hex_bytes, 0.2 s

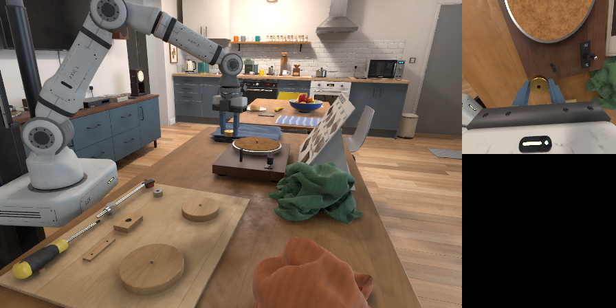R -2 247 947, 0 100 -1, 90 0 -44, 37. Base. Camera 401, 1 33 94, 100 -2 0

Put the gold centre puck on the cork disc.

A1C87B7ED80180B878BFA800800800
